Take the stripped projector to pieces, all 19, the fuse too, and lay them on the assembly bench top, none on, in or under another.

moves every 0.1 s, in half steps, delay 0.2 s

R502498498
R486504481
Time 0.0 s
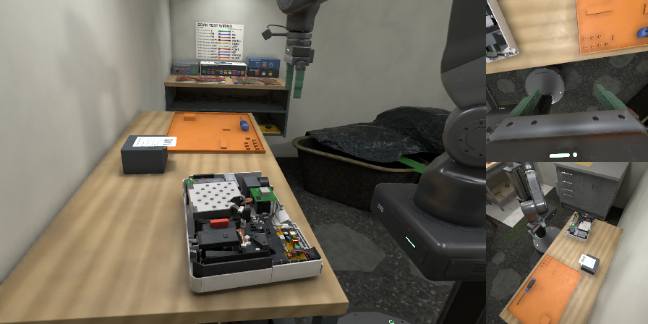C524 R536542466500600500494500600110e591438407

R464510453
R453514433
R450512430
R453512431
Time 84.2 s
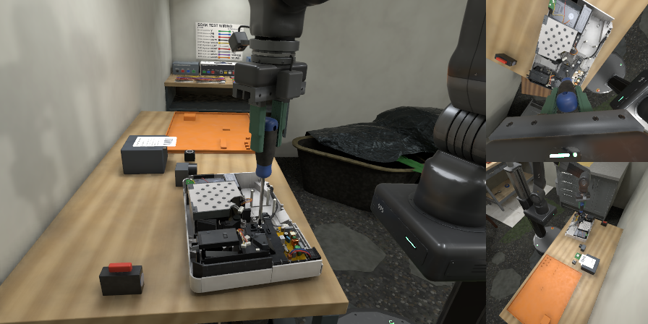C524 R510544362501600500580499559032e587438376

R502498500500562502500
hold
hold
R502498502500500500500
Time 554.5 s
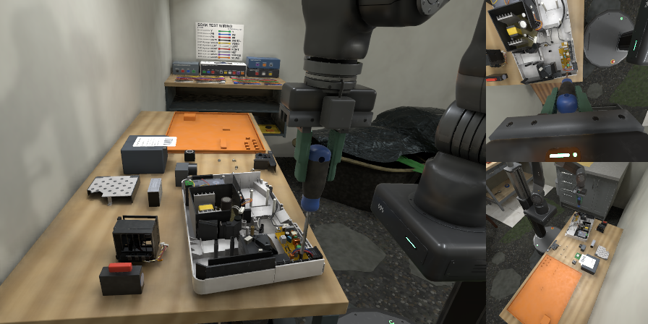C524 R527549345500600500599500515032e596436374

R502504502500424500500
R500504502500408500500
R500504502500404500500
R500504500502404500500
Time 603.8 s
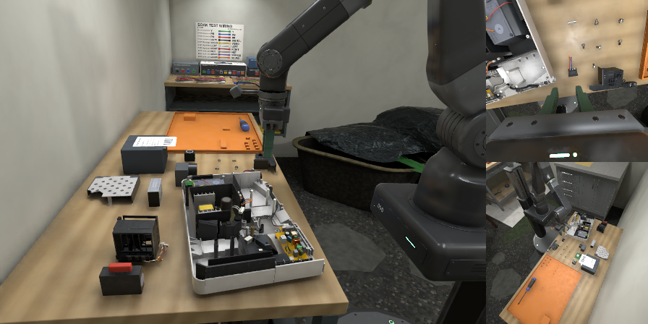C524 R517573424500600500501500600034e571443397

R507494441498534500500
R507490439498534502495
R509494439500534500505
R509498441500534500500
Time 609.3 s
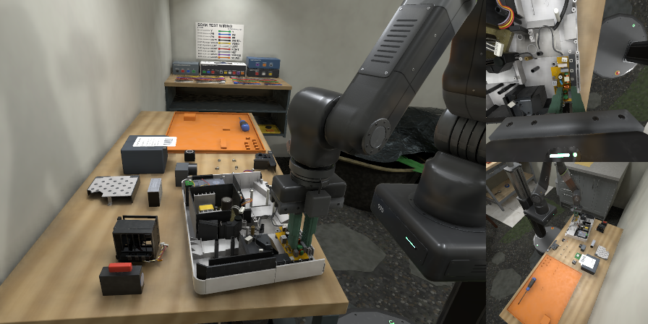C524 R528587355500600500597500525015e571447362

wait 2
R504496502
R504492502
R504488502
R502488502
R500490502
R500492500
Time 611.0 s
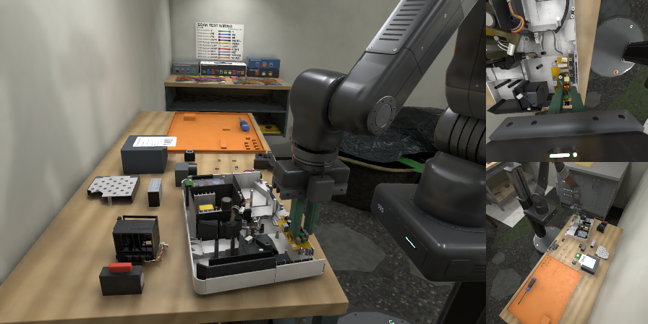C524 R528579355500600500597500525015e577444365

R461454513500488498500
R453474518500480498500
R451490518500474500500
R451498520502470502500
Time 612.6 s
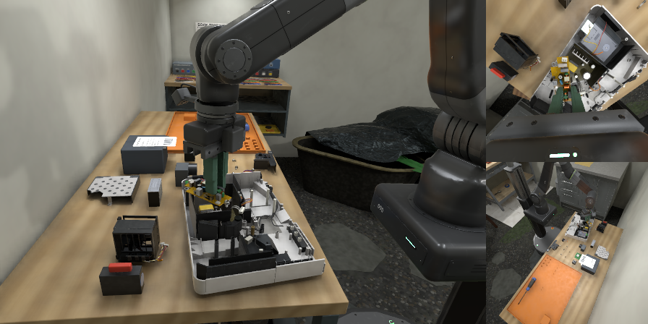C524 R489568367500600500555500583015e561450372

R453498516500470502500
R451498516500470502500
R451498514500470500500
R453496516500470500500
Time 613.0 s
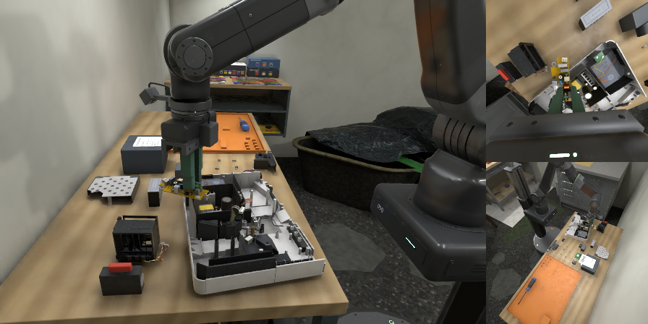C524 R477568371500600500532500595015e553455373

R453494520500470502500
R455494520500470502500
R455498518500472500500
R449508518500478500500
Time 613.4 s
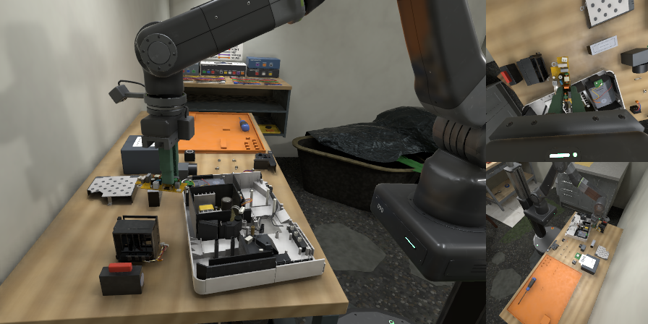C524 R466568374500600500509500600015e546461374

R445518518500484500500
R445538514
R450556508500498502500
R470564504
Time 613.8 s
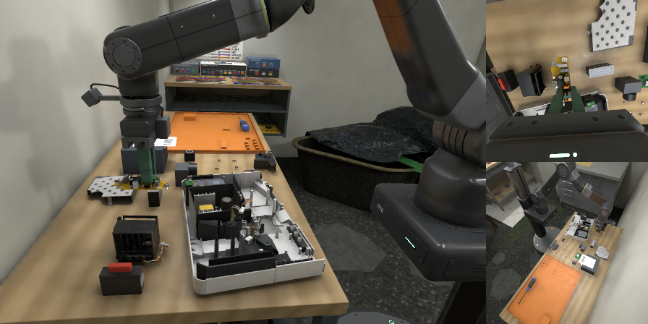C524 R454571378501600500494500600015e538469375

R490562503
R500552500
R500540500
R500530500
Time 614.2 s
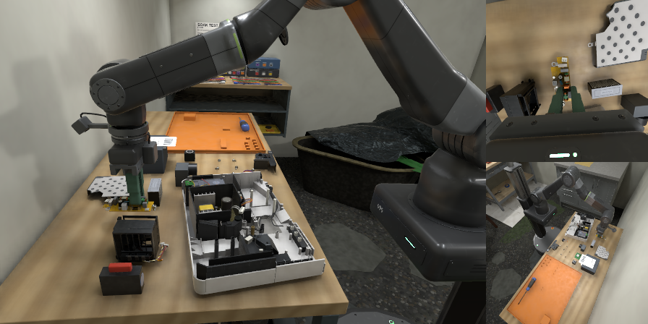C524 R448585379500600500493500600015e529479375

R502520502
R504510500
hold
R502498500
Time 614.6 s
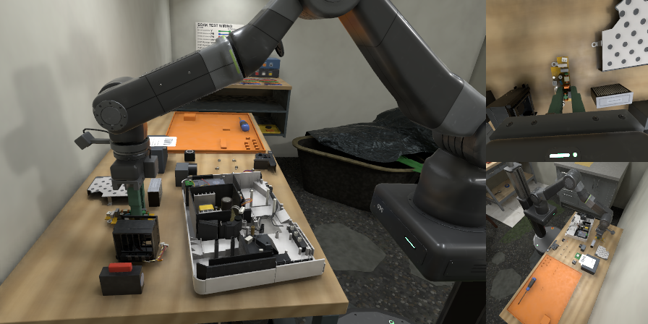C524 R448591379500600500494500600015e527483375

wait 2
R502502500
R502504500
R502506500
R502506502
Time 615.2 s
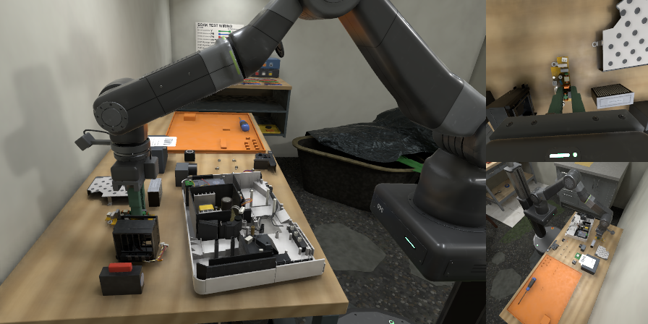C524 R448591379500600500494500600015e527483375

R502506502
R504504502
R504502500
hold
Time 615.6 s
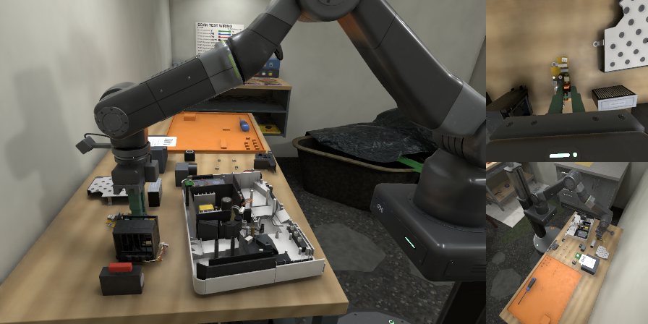C524 R448593379500600500494500600015e526484375

hold
hold
R502502500500500500515
R502502500500500500507
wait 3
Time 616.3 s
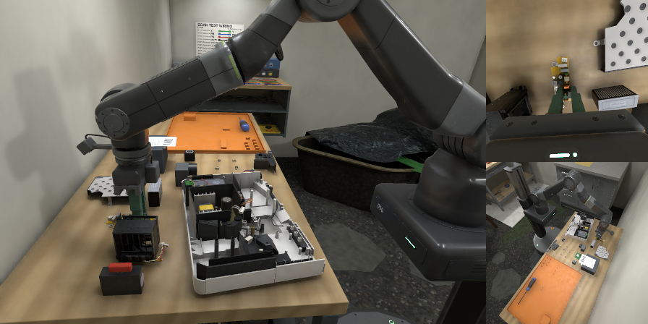C524 R448594379500600500494500600015e526484375

R502498500500500500494
hold
hold
hold
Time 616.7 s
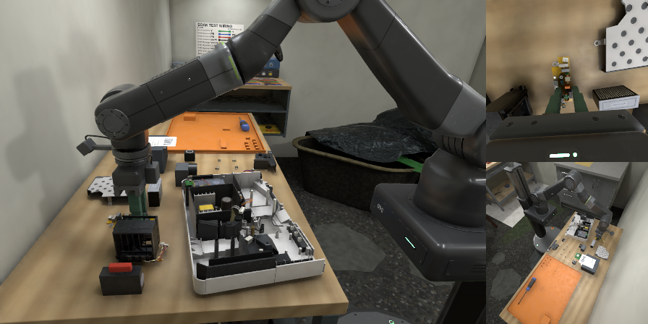C524 R448594379500600500494500600022e526484375

hold
hold
hold
hold
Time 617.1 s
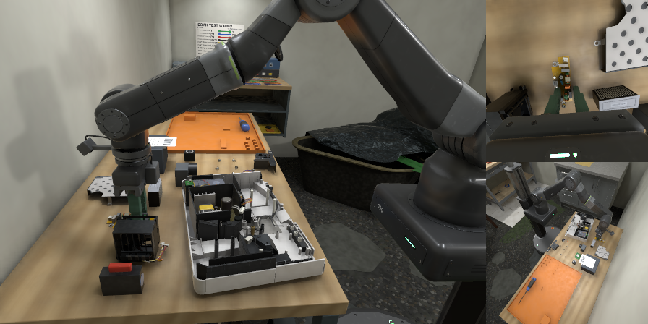C524 R448594379500600500494500600024e526484375

R502498502500500500503
R502496502
R504484500
R508474497500500500495
R522476494500500500494
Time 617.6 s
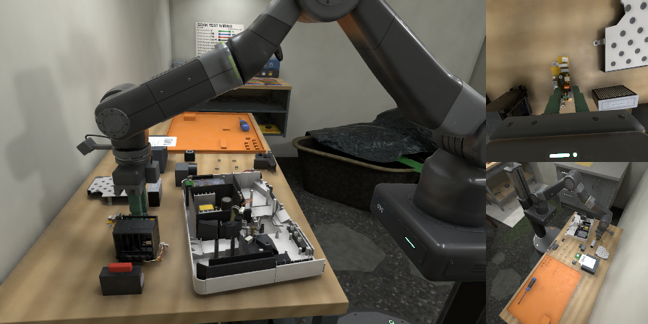C524 R448593379500600500494500600027e526484375

R534488493
R539496491
R538500493500500500496
R530504496
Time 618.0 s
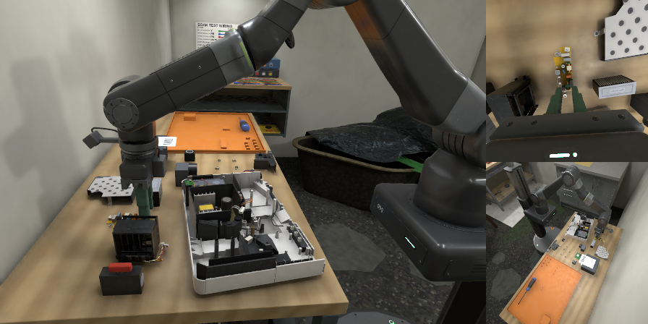C524 R454590378500600500494500600021e530479374

R520506498
R510502499
R504498500
hold
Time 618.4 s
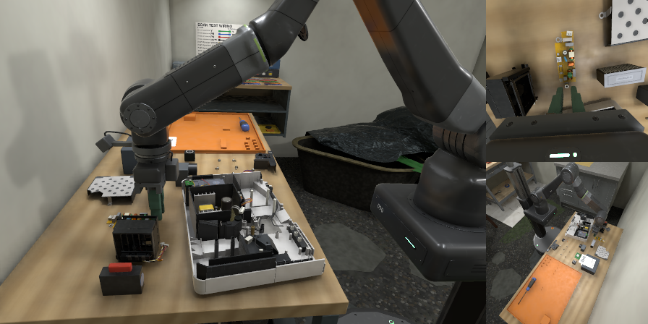C524 R459591377500600500494500600015e532476374

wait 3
R496504500
R492508503
R496512502
R502512502
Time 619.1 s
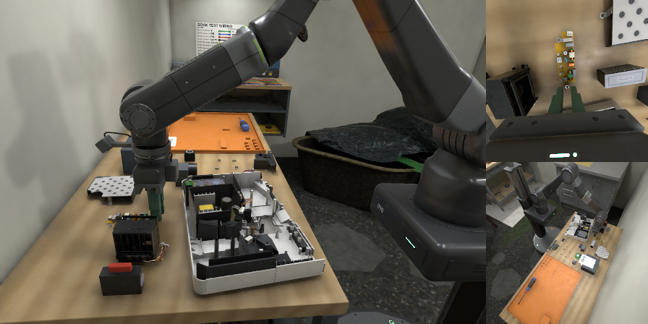C524 R458591377500600500494500600015e532476374

R502510502
R502506500
R502502500
hold
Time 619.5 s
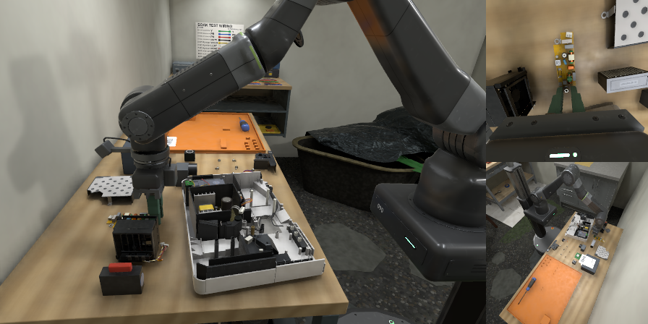C524 R458594377500600500494500600015e531478374

hold
R502498500500500500497
R502498500500500500508
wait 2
R502498502500500502497
hold
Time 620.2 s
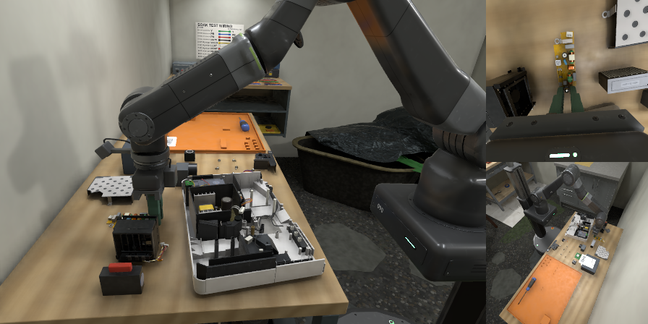C524 R458594377500600500494500600013e531478373

R502498500500500500500
R500500500500500500508
R500500500500500500497
hold
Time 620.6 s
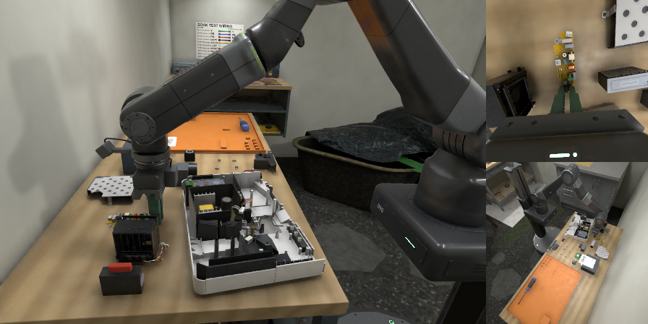C524 R458594377500600500494500600009e531478374

hold
R502498500500500500508
R502498500500500500497
hold
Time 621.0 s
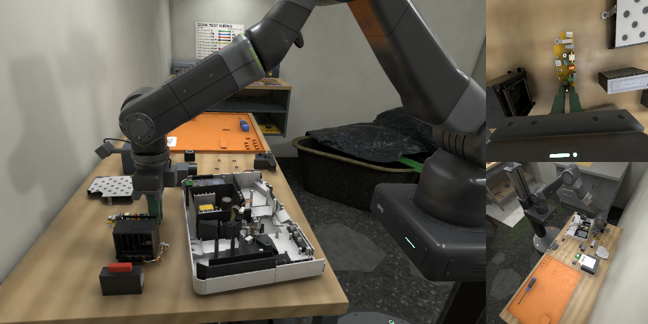C524 R458594377500600500494500600008e531478373

hold
R502498502500500500508
hold
hold
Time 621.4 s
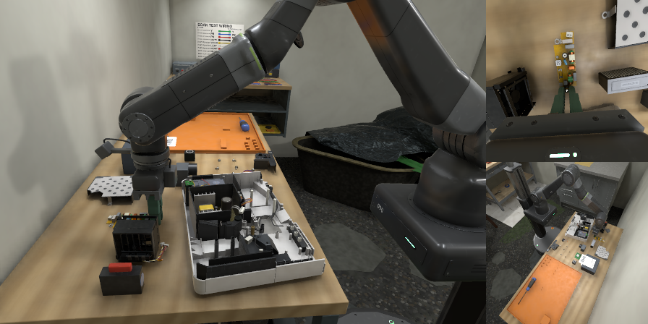C524 R458594377500600500494500600008e531478373

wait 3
R502496500
R502492500
R502490500
R502492500
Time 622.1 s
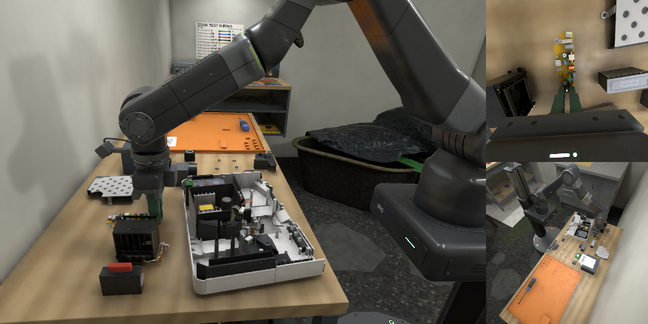C524 R458594377500600500494500600008e531478374

R502490500
R502490500
hold
hold
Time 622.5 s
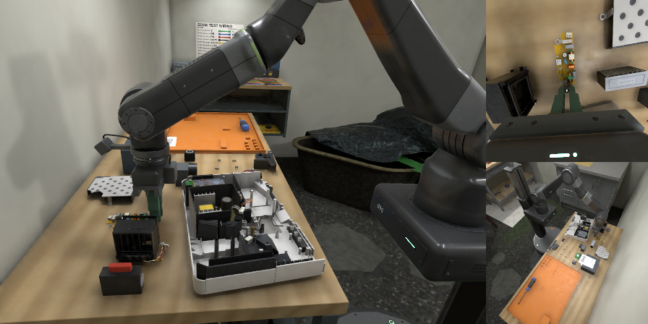C524 R458592377500600500494500600008e531477374

R502498502
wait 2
R506492504500500496500
R511488507499500490500
R513490513501500486500
R515496515501500482500
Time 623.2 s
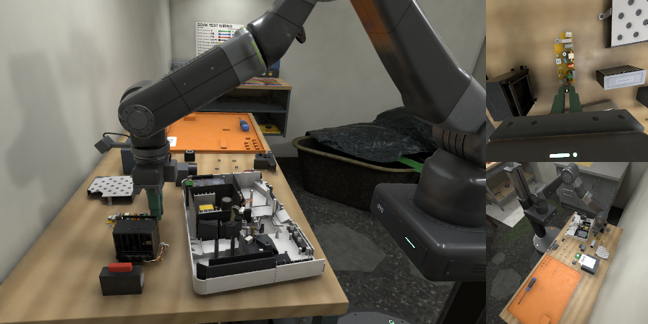C524 R458591377501600500494500600008e532477374

R517498517500500478500
R517498517502500478500
R517498517502500480500
R517500517502500480500
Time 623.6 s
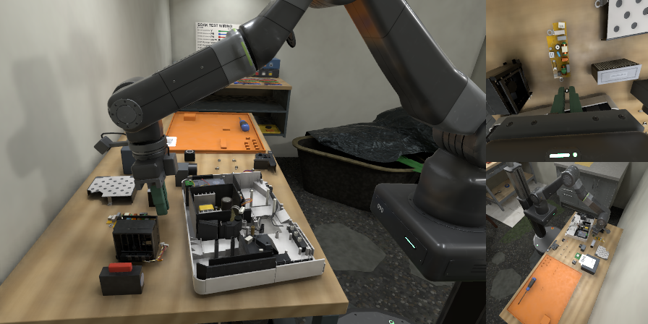C524 R461590380515599500494501600008e529480376

R515506517500500480500
R511512513501500482500
R507514508
R504516504
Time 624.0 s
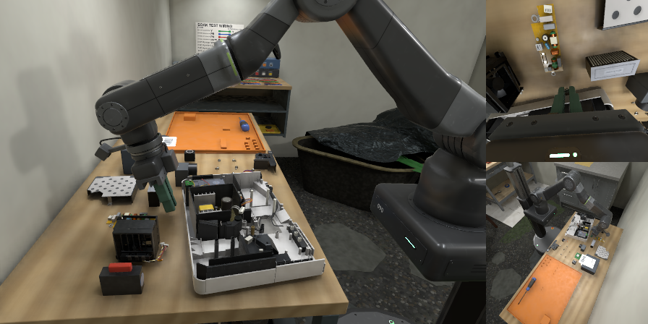C524 R464591384530595502494500600008e525485377

hold
hold
hold
hold
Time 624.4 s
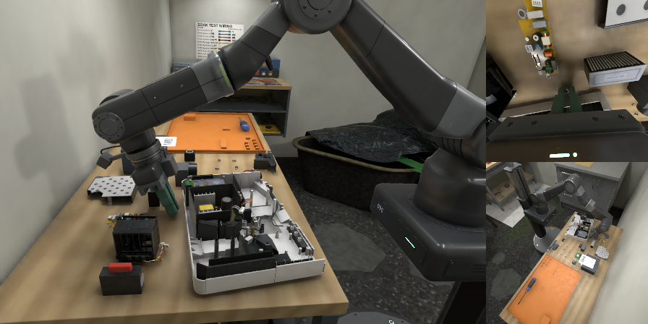C524 R465594385534594502494500600008e523488377

hold
R502500498
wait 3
R502498500500500500515
R502498500500500500504
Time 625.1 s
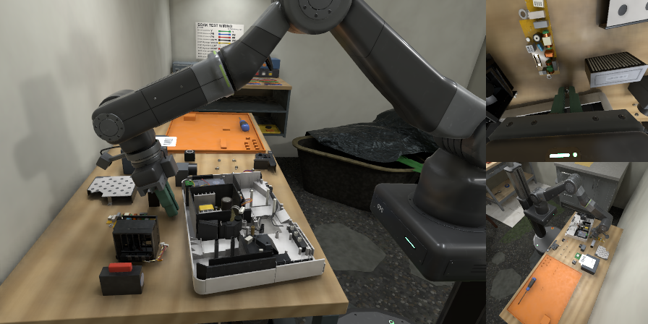C524 R465594385534594502494500600008e523489377

hold
hold
hold
hold
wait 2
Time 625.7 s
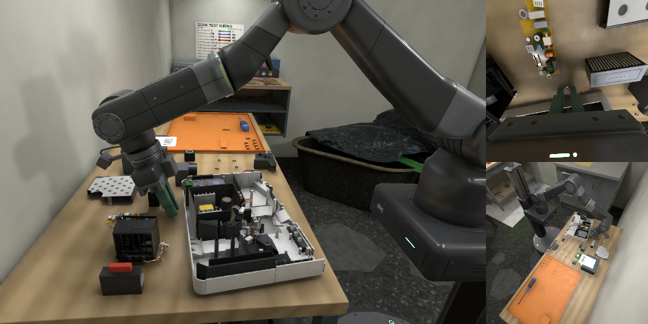C524 R465594385534594502494500600012e523489377

hold
hold
R500480500
R498458498
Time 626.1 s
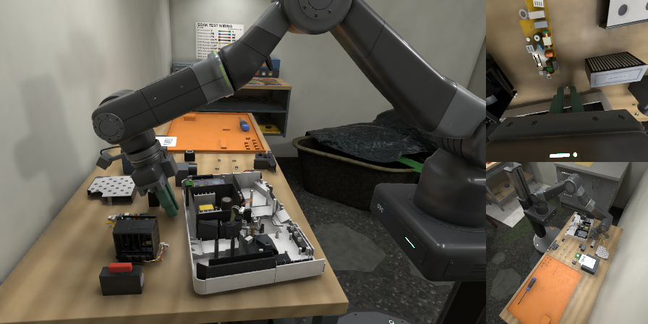C524 R465594385534594502494500600012e523489377

R500442496
R506430494500498500500
R511420481499494508500
R517418465497492514504
